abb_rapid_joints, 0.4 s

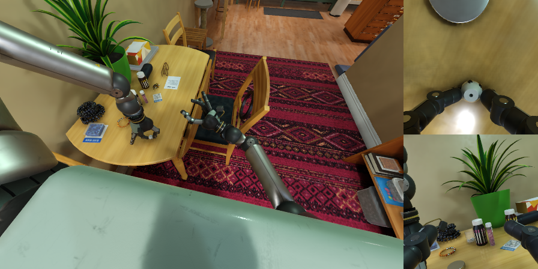R joints 13 10 -33 92 -35 21 117, 511 156 158, 27 91 30, 96 -23 -15, 70, tips 0 -44 145, 23 102 129, 0 43 146, -23 103 129. L joints -50 132 16 125 -42 0 -98, 399 342 19, 0 0 -100, 37 -93 0, 18, tips 0 19 145, 23 -84 142, 0 -17 146, -23 -88 141. Torso joints 630. Camera 120 16 606, 50 11 -86, 21 -98 0
T_ROB_R: MoveAbsJ [13.4,9.8,-32.9,92.4,-35.5,20.8,117.3], vmax, fine, tool0;
T_ROB_R: g_MoveTo 69.7;
T_ROB_R: Set_thumb [0.0,-44.4,144.9];
T_ROB_R: Set_index [23.0,102.5,129.4];
T_ROB_R: Set_middle [0.0,43.0,146.4];
T_ROB_R: Set_ring [-23.0,102.8,128.9];
T_ROB_L: MoveAbsJ [-50.3,132.4,16.0,125.0,-41.7,-0.1,-98.3], vmax, fine, tool0;
T_ROB_L: g_MoveTo 18.2;
T_ROB_L: Set_thumb [0.0,19.2,144.7];
T_ROB_L: Set_index [23.0,-84.1,141.9];
T_ROB_L: Set_middle [0.0,-16.6,146.3];
T_ROB_L: Set_ring [-23.0,-87.6,140.7];
Set_torso [630.2];

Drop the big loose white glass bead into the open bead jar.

T_ROB_R: g_MoveTo 70.4;
T_ROB_R: Set_thumb [0.0,-44.8,144.9];
T_ROB_R: Set_index [23.0,101.6,129.4];
T_ROB_R: Set_middle [0.0,43.4,146.4];
T_ROB_R: Set_ring [-23.0,102.7,129.0];
T_ROB_L: g_MoveTo 22.8;
T_ROB_L: Set_thumb [0.0,22.1,144.7];
T_ROB_L: Set_index [23.0,-87.7,139.8];
T_ROB_L: Set_middle [0.0,-19.6,146.5];
T_ROB_L: Set_ring [-23.0,-89.5,139.1];
